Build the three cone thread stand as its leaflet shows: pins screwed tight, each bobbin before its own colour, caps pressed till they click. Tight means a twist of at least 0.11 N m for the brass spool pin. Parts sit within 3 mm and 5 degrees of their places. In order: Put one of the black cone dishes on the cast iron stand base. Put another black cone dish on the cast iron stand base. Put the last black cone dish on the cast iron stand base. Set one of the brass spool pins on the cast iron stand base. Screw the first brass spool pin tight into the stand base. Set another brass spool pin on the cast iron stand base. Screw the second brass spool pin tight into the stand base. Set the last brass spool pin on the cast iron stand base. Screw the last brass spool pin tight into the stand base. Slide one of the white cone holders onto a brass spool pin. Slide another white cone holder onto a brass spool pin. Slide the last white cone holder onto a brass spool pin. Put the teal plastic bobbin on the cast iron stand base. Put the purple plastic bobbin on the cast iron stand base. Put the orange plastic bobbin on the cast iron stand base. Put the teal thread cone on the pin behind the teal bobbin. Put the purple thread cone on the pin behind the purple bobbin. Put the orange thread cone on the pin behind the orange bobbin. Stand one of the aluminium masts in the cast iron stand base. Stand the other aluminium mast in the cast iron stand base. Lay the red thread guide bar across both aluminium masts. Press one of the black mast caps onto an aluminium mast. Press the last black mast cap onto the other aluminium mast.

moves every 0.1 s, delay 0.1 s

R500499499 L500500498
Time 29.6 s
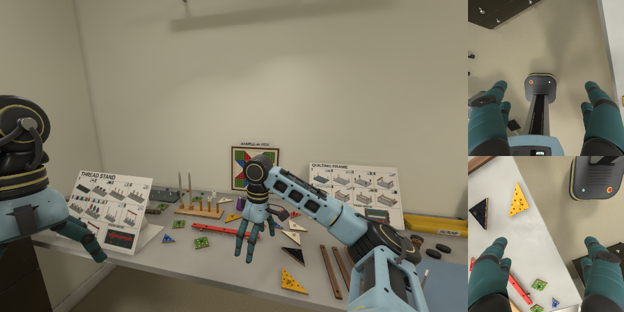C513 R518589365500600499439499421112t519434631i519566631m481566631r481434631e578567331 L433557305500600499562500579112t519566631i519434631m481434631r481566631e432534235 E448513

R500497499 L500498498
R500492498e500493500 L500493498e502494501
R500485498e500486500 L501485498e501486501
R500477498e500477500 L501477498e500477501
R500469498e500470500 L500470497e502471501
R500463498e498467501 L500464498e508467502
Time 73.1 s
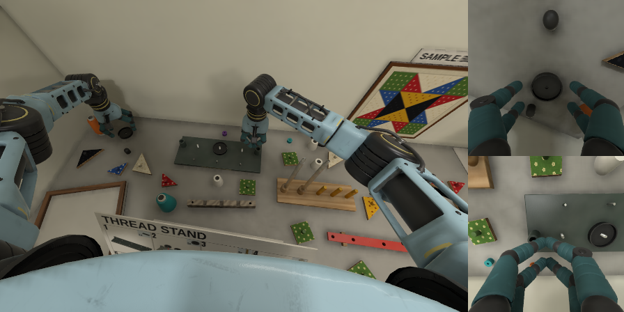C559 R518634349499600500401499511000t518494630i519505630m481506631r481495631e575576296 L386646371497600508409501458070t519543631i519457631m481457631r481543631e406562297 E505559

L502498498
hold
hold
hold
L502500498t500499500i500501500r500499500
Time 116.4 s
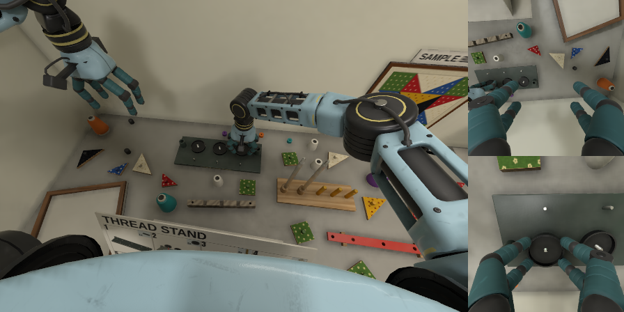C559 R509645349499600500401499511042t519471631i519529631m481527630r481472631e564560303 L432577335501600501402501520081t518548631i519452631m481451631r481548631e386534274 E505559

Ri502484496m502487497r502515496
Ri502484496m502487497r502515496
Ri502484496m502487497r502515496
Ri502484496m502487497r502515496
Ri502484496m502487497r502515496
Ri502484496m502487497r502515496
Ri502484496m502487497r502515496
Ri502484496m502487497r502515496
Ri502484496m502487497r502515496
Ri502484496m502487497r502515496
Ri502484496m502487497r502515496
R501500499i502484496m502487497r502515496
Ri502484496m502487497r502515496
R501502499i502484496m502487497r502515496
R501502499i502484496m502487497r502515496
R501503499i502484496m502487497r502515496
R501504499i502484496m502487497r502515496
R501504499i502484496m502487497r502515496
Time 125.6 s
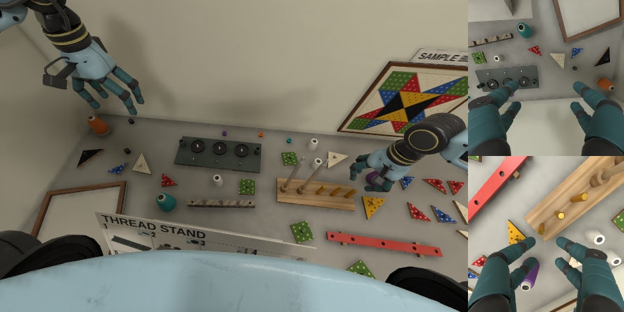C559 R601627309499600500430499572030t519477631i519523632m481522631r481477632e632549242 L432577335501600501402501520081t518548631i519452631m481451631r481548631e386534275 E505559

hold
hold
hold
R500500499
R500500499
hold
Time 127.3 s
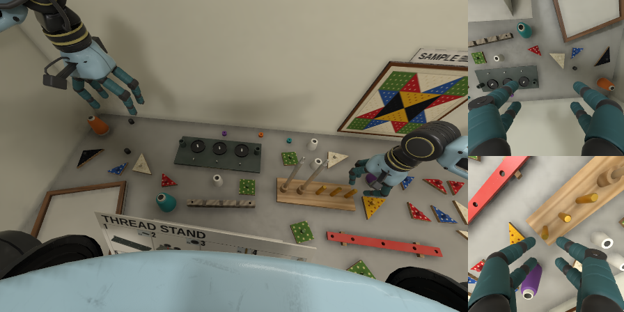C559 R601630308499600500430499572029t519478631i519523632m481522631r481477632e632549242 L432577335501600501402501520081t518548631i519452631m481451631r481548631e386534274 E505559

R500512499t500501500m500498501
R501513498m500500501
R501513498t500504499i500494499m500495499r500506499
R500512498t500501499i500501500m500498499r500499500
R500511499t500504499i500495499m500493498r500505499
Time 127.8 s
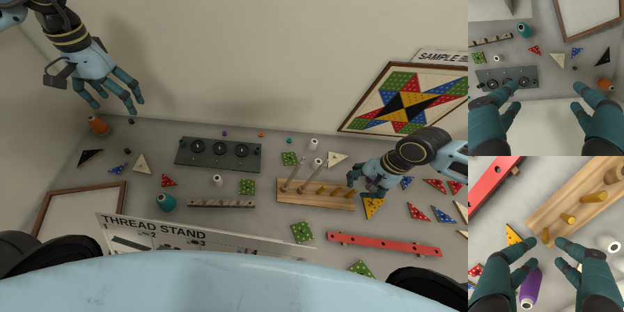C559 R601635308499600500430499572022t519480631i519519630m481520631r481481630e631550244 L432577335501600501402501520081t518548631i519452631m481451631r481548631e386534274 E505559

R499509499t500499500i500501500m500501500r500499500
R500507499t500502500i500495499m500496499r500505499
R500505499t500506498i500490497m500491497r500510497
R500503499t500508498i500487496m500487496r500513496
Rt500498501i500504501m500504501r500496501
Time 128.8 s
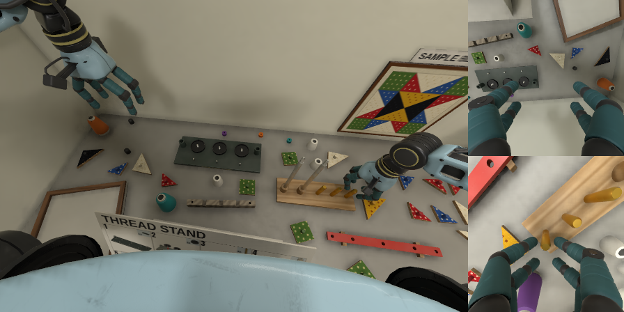C559 R601639308499600500430499572023t519480631i519520632m481518631r481481631e631550245 L432577335501600501402501520081t518548631i519452631m481451631r481548631e386534274 E505559

Rm500495500r500505500
Rt500506500i500494500m500494500r500505500
Rt500506500i500494500m500494500r500506500
Rt500506500i500494500m500494500r500505500
Rt500500499i500499499m500494500r500505500
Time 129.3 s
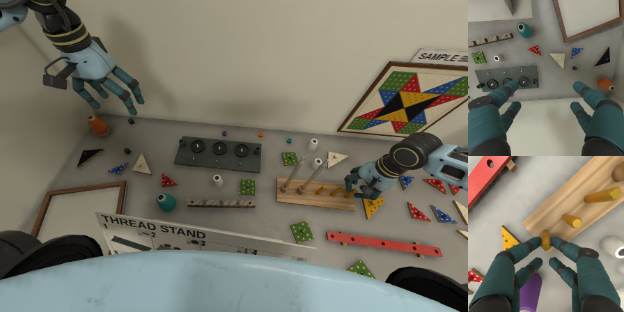C559 R601639308499600500430499572010t519488632i519514632m481510631r481488631e631550245 L432577335501600501402501520081t518548631i519452631m481451631r481548631e386534274 E505559

Rm500494500r500505500
Rt500500499r500505500
Rt500503499i500496499m500498499r500501499
Rt500509497i500487495m500490494r500510495
Rt500515494i500478490m500481489r500519489
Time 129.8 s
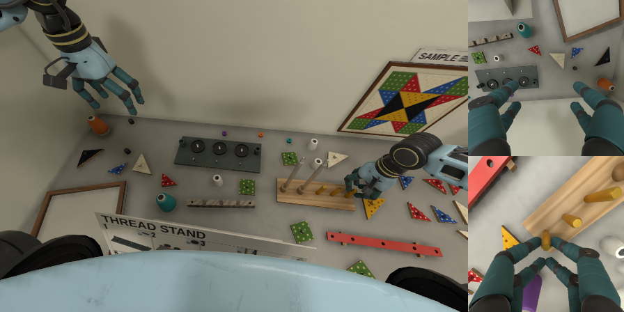C559 R601639308499600500430499572010t519487631i519513631m481505631r481493631e631550245 L432577335501600501402501520081t518548631i519452631m481451631r481548631e386534274 E505559

Rt500518492i500473486m500477485r500524486
Rt500517492r500523486
hold
R499498499
R499497499
R499495499
R499493499
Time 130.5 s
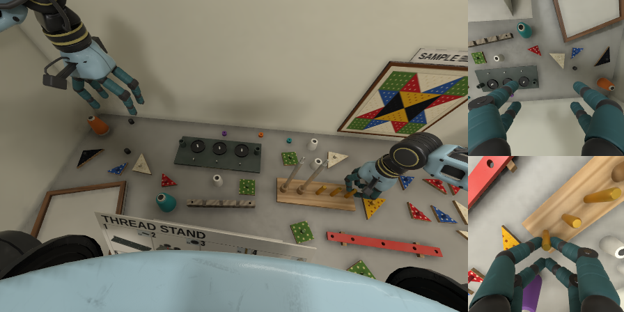C559 R601638308499600500430499572007t519489631i519512631m481504630r481494630e631550245 L432577335501600501402501520081t518548631i519452631m481451631r481548631e386534274 E505559

R500491499
R500489499
R500488499
R500489500
R500490500
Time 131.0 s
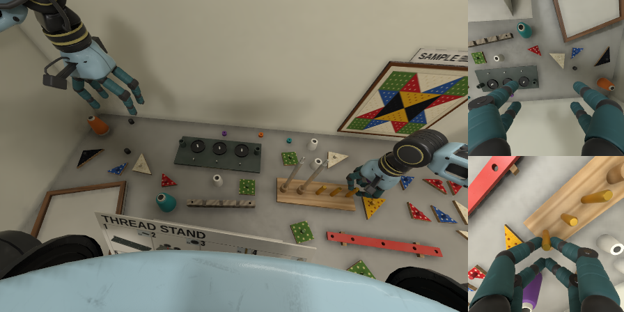C559 R601635308499600500430499572007t519489631i519512631m481504630r481494630e631550243 L432577335501600501402501520081t518548631i519452631m481451631r481548631e386534274 E505559

R500492499
R500494499
R500495499
R500496499
hold
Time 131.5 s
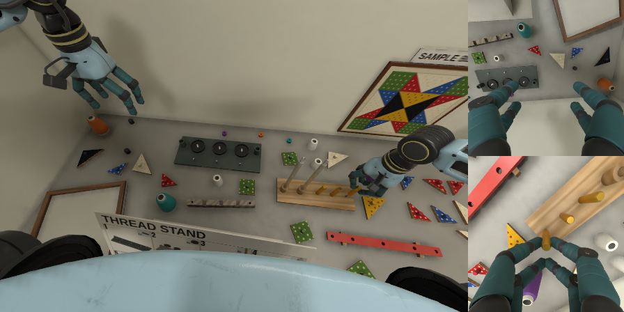C559 R601632308499600500430499572007t519489631i519512631m481504630r481494630e632550243 L432577335501600501402501520081t518548631i519452631m481451631r481548631e386534274 E505559

hold
hold
R498494502
R497489507
R493485514500499500500
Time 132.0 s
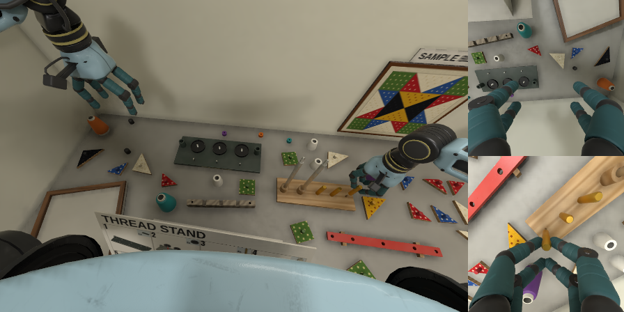C559 R601631309499600500430499572007t519489631i519512631m481504630r481494630e632549243 L432577335501600501402501520081t518548631i519452631m481451631r481548631e386534274 E505559

R490483522500496500500
R485486529500491500500
R482490535501486500500
R479495539501482500500
R477498542501480500500
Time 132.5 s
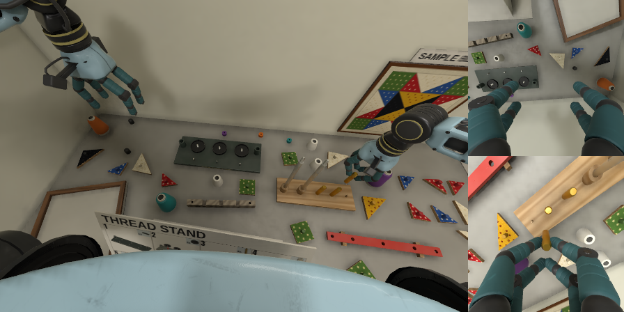C559 R596626320499600500422499563007t519489631i519512631m481504630r481494630e629547255 L432577335501600501402501520081t518548631i519452631m481451631r481548631e386534274 E505559

R476498543501480500500
R475498543501480500500
R473498538501479500500
R472499532501478500500
R474499523501477500500
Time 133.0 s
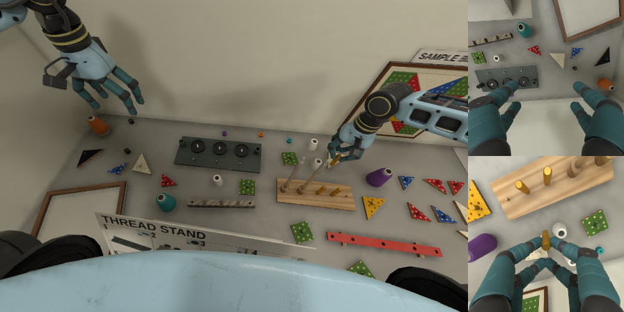C559 R586626335499600499408499539007t519489631i519512631m481504630r481494630e621545272 L432577335501600501402501520081t518548631i519452631m481451631r481548631e386534274 E505559

R476499516501477500500
R477499510500476500500
R476500507500476500500
R476500505500476500500e487498516
R475500504501476500500
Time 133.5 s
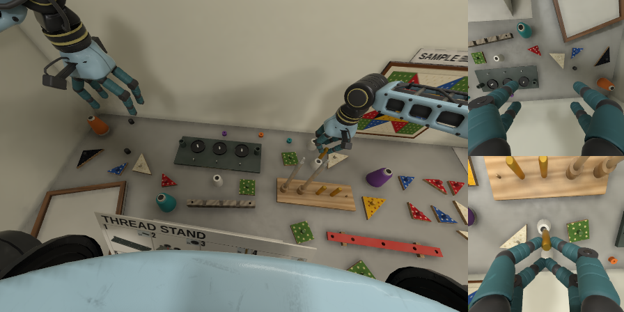C559 R576626340499600499400499508007t519489631i519512631m481504630r481494630e616546279 L432577335501600501402501520081t518548631i519452631m481451631r481548631e386534274 E505559

R475499503501476500500
R475498503501476500500
R475499503500475500500
R475499503500475501500
R475499503500475501500
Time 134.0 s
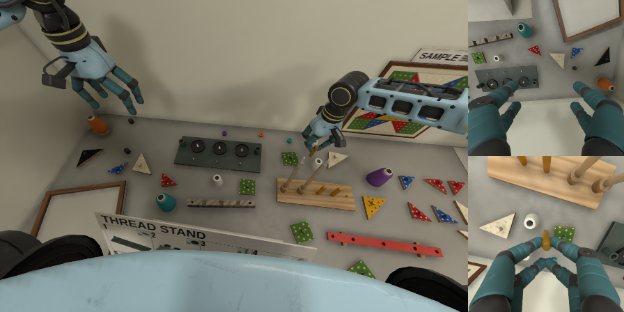C559 R567626341500600499403500475007t519489631i519512631m481504630r481494630e611545284 L432576335501600501402501520081t518548631i519452631m481451631r481548631e386534274 E505559

R475499503500476501500
R475500503500476500500e484498514
R475500503500476500500
R474499504501476500500
R474498504500476500500
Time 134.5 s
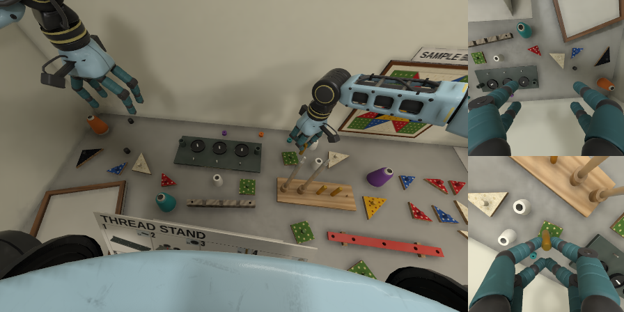C559 R557625342500600499416499446007t519489631i519512631m481504630r481494630e606544289 L432576335501600501402501520081t518548631i519452631m481451631r481548631e386533274 E505559

R474498504500475500500
R474499503500475500500
R475499503501475500500
R475499503501476501500
R475499502500476501500
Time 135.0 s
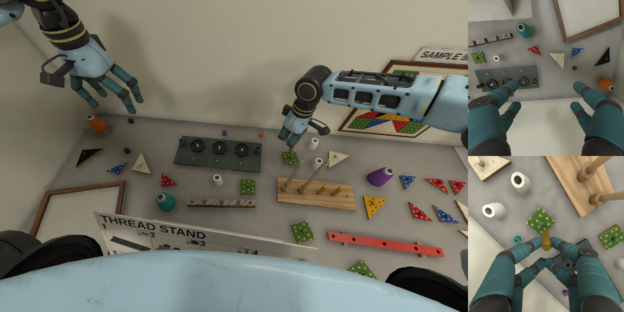C559 R547625344500600499439499421007t519489631i519512631m481504630r481494630e599545293 L432576335501600501402501520081t518548631i519452631m481451631r481548631e386533274 E505559

R474499501500476500500
R474499501500476500500e480499511
R474499500501476500500
R474500500501476500500
R473500499501475500500
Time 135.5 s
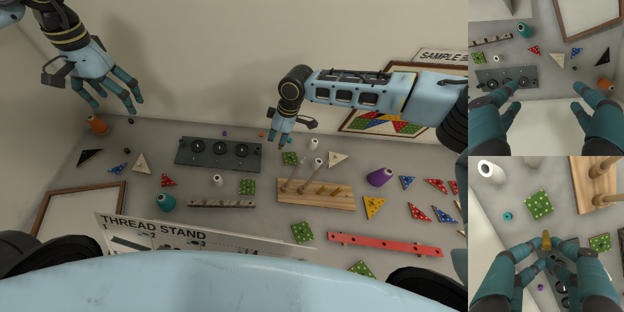C559 R537626344500600499467499406007t519489631i519512631m481504630r481494630e592546297 L432576335501600501402501520081t518548631i519452631m481451631r481548631e386534274 E505559

R473500499500475500500
R473499499500475500500
R472500500500476500500
R471500500500476501500
R472500500500476501500
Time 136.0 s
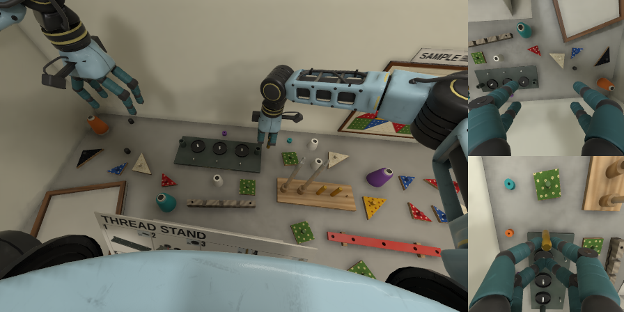C559 R527626345501600499500499400007t519489631i519512631m481504630r481494630e584548300 L432576335501600501402501520081t518548631i519452631m481451631r481548631e386534274 E505559

R473499499501476501500
R474499499501475500500e477501506
R474498500501475500500
R474499499500475500500
R475500500500476500500
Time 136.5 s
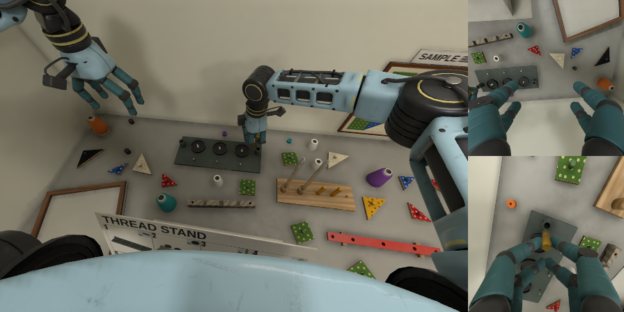C559 R516627345501600499532499405007t519489631i519512631m481504630r481494630e576550303 L432577335501600501402501520081t518548631i519452631m481451631r481548631e386534274 E505559

R477501499500477501500
R480503499501478501500
R483506499501483501500
R485511500501488500500
R490513499
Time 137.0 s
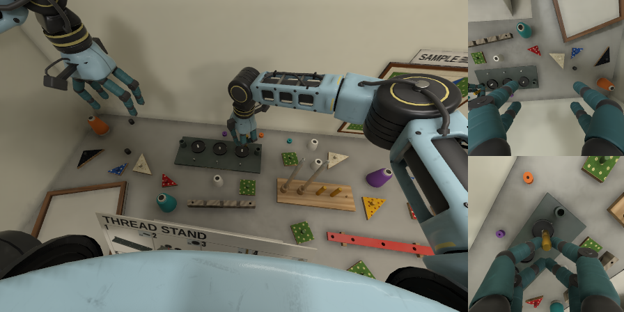C559 R508628345500600499556499417007t519489631i519512631m481504630r481494630e569552303 L432577335501600501402501520081t518548631i519452631m481451631r481548631e386534274 E505559

R495514499
hold
R501505499
hold
R501500499
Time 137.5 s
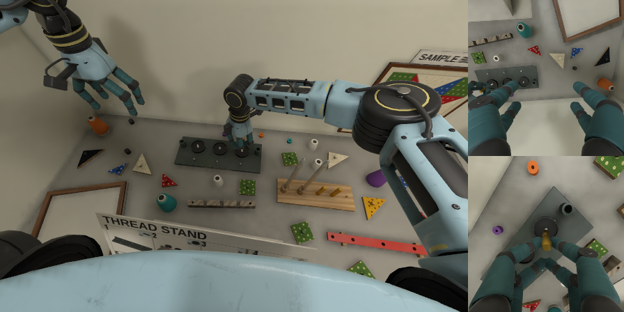C559 R507632345501600500558499419007t519489631i519512631m481504630r481494630e566555303 L432577335501600501402501520081t518548631i519452631m481451631r481548631e386534274 E505559

hold
hold
hold
hold
R502499498
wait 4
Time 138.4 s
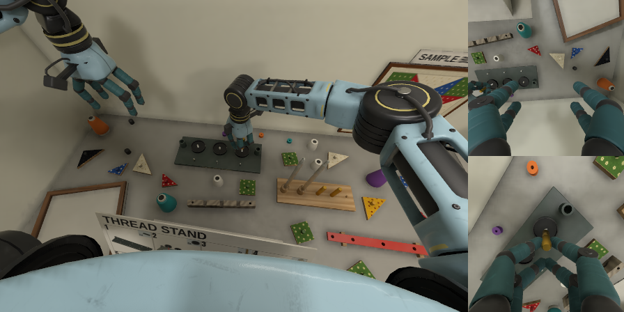C559 R507632345501600500558499419007t519489631i519512631m481504630r481494630e567555303 L432577335501600501402501520081t518548631i519452631m481451631r481548631e386534274 E505559

hold
R501500499
R501501499500500499500
R501502499
R501502499
R501502499500500499500
R501502499
R500503499500500498500
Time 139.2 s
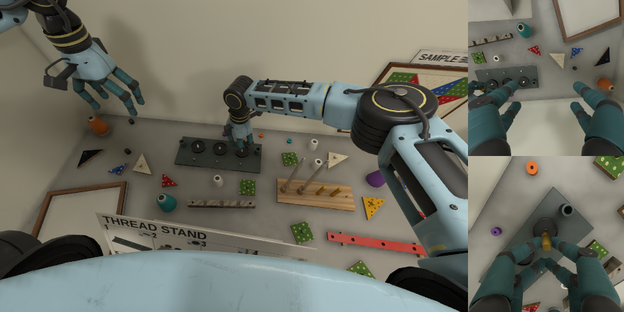C559 R507633345502600499558498419007t519489631i519512631m481504630r481494630e566555303 L432577335501600501402501520081t518548631i519452631m481451631r481548631e386534274 E505559

R500503499
R501503499
R501502499
R502502499
R502502499
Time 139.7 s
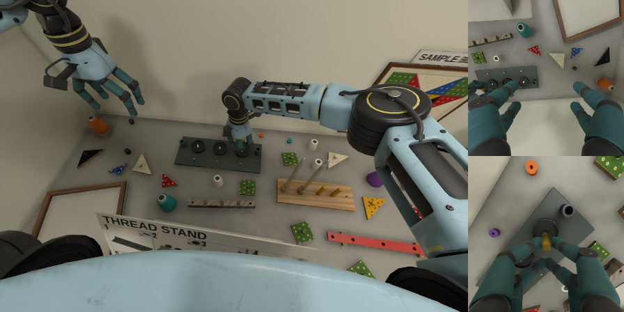C559 R507635345504600499558497419007t519489631i519512631m481504630r481494630e565556303 L432577335501600501402501520081t518548631i519452631m481451631r481548631e386534274 E505559

hold
R501501499
R501501498i500473485
hold
hold
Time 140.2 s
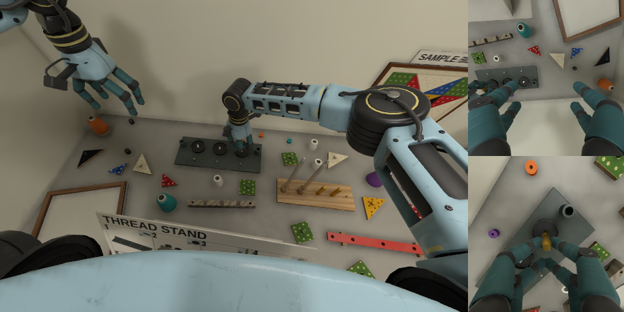C559 R507635345504600500558497419007t519489631i519512631m481504630r481494630e565556303 L432577335501600501402501520081t518548631i519452631m481451631r481548631e386534274 E505559

R501501499
hold
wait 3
R501502499
R501503499
hold
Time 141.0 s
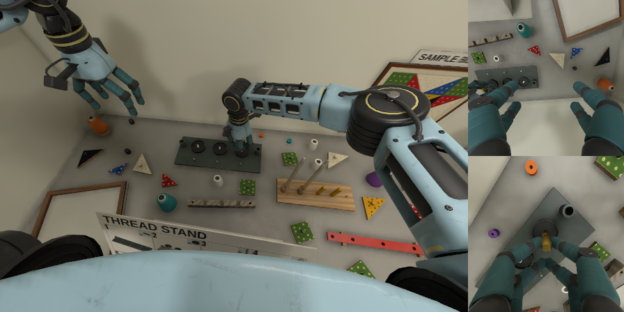C559 R507635346504600500558498419007t519489631i519512631m481504630r481494630e564556303 L432577335501600501402501520081t518548631i519452631m481451631r481548631e386534274 E505559

R500503498
hold
hold
R501503499
hold
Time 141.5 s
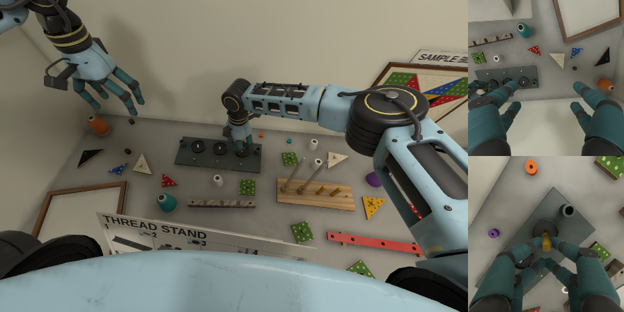C559 R507635346504600500558498419007t519489630i519512631m481504630r481494630e564557303 L432577335501600501402501520081t518548631i519452631m481451631r481548631e386534274 E505559

hold
hold
R500503499499503501500t500522488i500464476m500469477r500531478
R500503500499508501500t500524486i500462473m500467474r500533475e496500500
R500503501499515501500r500534474
R499503501500521501500
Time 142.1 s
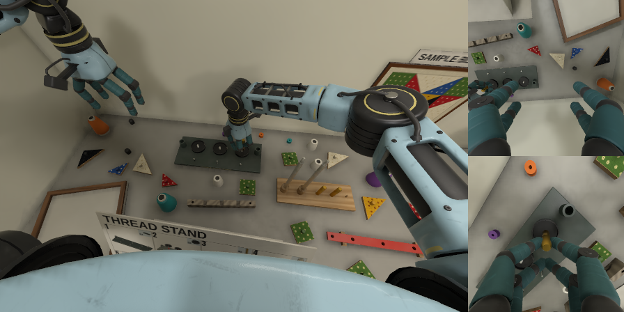C559 R507635346504600499555497416006t519490630i519512631m481504630r481494630e563556304 L432577335501600501402501520081t518548631i519452631m481451631r481548631e386534274 E505559

R499503502500525501500m500467473
R499503503500526500500
R500503503500527500500
R500503503500527500500
R501499503500527501500
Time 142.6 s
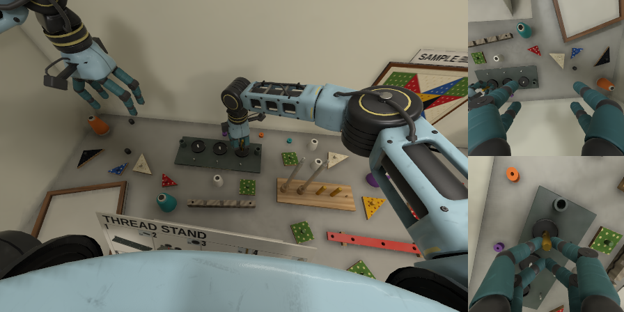C559 R506636347503600498525497403006t519489630i519512631m481504630r481494630e562557303 L432577335501600501402501520081t518548631i519452631m481451631r481548631e387534274 E505559

R501499503501527501500
R501499503501527500500e495499500
R501499504500527500500e494499500
R501499504500527500500e494499500
R502499503500526500500
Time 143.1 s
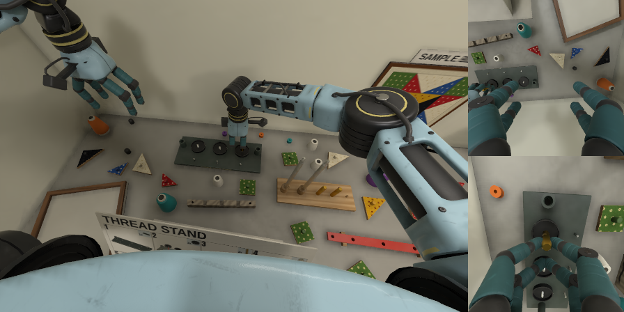C559 R506636348502600497489497401006t519489630i519512631m481504630r481494630e561557303 L432576335501600501402501520081t518548631i519452631m481451631r481548631e387534274 E505559

R503499503500526500500
R503499502500526500500
R503499502501527500500
R503500502501527500500
R504500502501527500500
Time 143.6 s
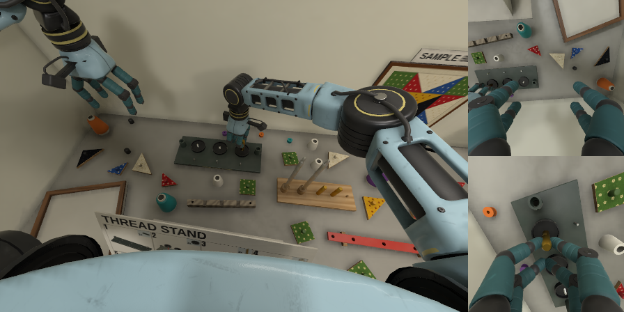C559 R506636350501600497455497411006t519489630i519512631m481504630r481494630e561557303 L432576335501600501402501520081t518548631i519452631m481451631r481548631e387534274 E505559

R504499502500527500500
R504499502500527500500e497499500
R504499502500527500500e497498500
R504499502500526500500
R505499501500526500500
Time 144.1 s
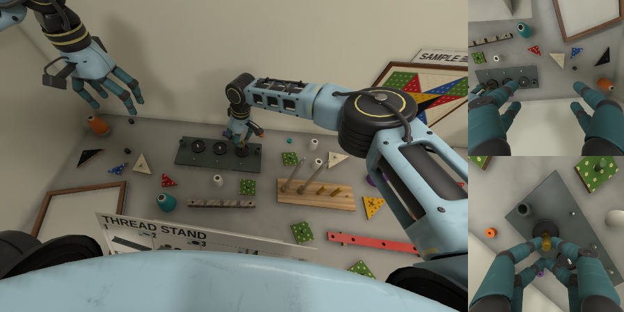C559 R507636351499600497426497433006t519490630i519512631m481504630r481494630e561557303 L432577335501600501402501520081t518548631i519452631m481451631r481548631e387534274 E505559

R505499501500526500500
R505499501500527500500
R505499500500527500500
R506499500500527500500
R506499499500526500500i500461472m500467474
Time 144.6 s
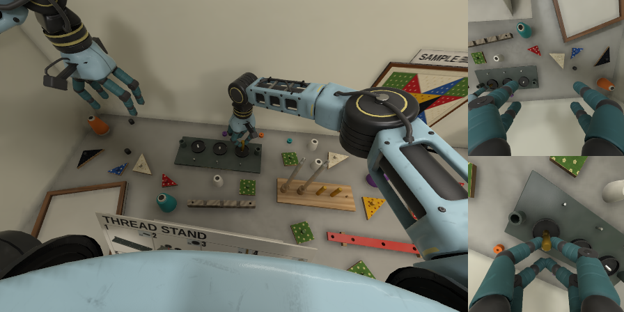C559 R508636352498600497407497464006t519490630i519512631m481504630r481494630e562558303 L432577335501600501402501520081t518548631i519452631m481451631r481548631e387534274 E505559

R506499499500526500500e503497501
R506499499500525500500
R505499499500523500500
R504499499500519500500
R503499499500515500500
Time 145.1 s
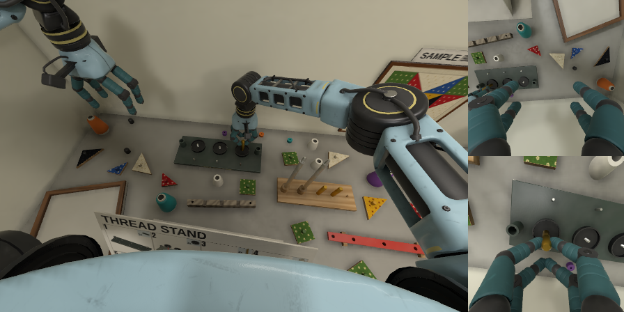C559 R510635353497600498400497496006t519489630i519512631m481504630r481494630e564555303 L432576335501600501402501520081t518548631i519452631m481451631r481548631e387534274 E505559

hold
hold
hold
hold
hold
